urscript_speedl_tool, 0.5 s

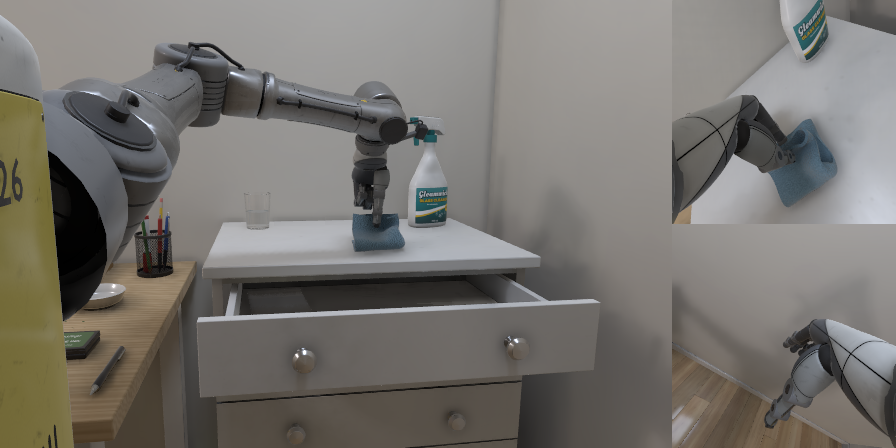R 302 -38 215, 0 100 0, 99 0 15, 104, tips 9 -10 133, 25 112 135, 7 113 135, -11 113 131. L 81 163 991, 2 98 -19, 10 -19 -98, 0, tips 16 -37 135, 18 -55 135, 7 -48 68, -11 -47 60. Camera 320, 0 17 99, 100 0 0

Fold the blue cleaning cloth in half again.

speedl(in_tool([0.000, 0.000, 0.000, 0.00, 0.00, 0.00]), a=5) # right
rq_move(0) # right
set_thumb([0.000, 0.000, 0.000]) # right
set_index([0.000, 0.000, 0.000]) # right
set_middle([0.000, 0.000, 0.000]) # right
set_ring([0.000, 0.000, 0.000]) # right
speedl(in_tool([0.001, -0.018, 0.015, -0.11, 0.01, 0.00]), a=5) # left
rq_move(255) # left
set_thumb([0.000, 0.000, 0.000]) # left
set_index([0.000, 0.000, 0.000]) # left
set_middle([0.000, 0.000, 0.000]) # left
set_ring([0.000, 0.000, 0.000]) # left
